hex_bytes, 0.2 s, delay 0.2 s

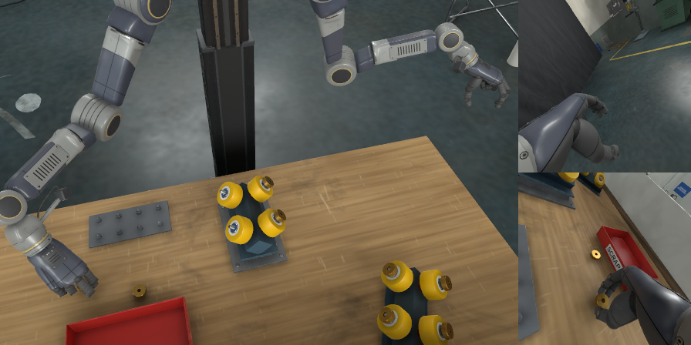R -391 846 401, 0 100 0, 81 0 -58, 22, tips 15 28 124, 24 64 125, 6 65 125, -10 41 57, -22 41 51. L 665 789 945, 20 97 -14, -94 23 26, 62, tips 15 -8 124, 24 -85 125, 6 -85 125, -10 -40 67, -21 -39 59. Base. Camera 870, 0 76 65, 100 0 0

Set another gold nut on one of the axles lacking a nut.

83F81B72F7B37F0796ED380080D8008008008008008008007FE8137F78008008008008008008008008005AC800800800800800800800800800800800800800800800800800800
